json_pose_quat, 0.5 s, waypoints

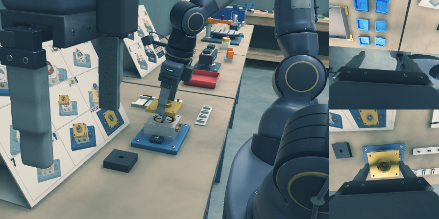R 368 -168 99, 17 0 -99, 0 -100 0, 86. L 303 385 283, 0 0 -100, 0 -100 0, 110. Base. Camera 167 624 402, 23 -90 -36, -96 -27 7
{"right": {"position": [0.368, -0.168, 0.099], "rotation": [0.002, 0.996, 0.003, 0.084], "gripper": 0.086}, "left": {"position": [0.303, 0.385, 0.283], "rotation": [0.000, 1.000, 0.000, -0.001], "gripper": 0.110}, "base": [0.000, 0.000, 0.000]}

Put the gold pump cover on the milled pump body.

{"right": {"position": [0.367, -0.168, 0.087], "gripper": 0.076}}
